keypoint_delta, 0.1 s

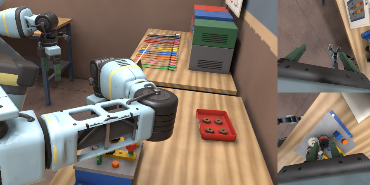R -90 523 783, 0 100 0, 66 0 75, 34. L -334 446 1033, 0 100 0, 62 0 -78, 110. Base. Camera 654, 2 45 89, 100 -6 0

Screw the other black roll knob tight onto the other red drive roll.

R500499500521500488479500512 L500500500 B500500500
